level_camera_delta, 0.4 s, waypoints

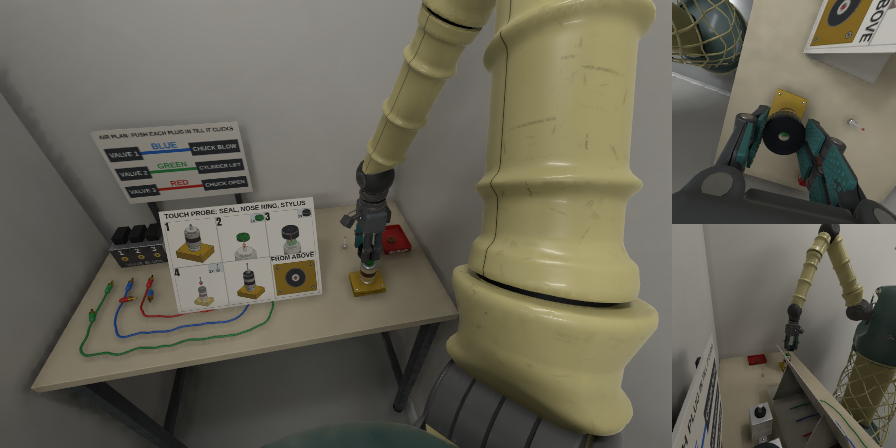R 86 561 563, -1 100 -1, -25 0 97, 48. Base. Head -40 40. Camera 739, 0 64 77, 100 0 0

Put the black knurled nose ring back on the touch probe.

R512530513501500499490 B500500500 E501500
